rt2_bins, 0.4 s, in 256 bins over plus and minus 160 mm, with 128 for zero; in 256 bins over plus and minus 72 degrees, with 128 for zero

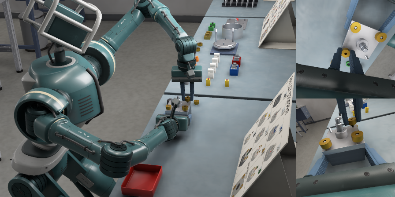R 398 143 26, -4 96 -29, 100 4 0, 84. L 426 206 80, 0 0 -100, -99 -15 0, 20. Base. Camera 796 -1417 943, -27 84 -46, 96 27 -7

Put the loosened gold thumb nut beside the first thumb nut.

0 128 128 128 128 128 128 84 128 128 128 128 128 140 254 128 128 128
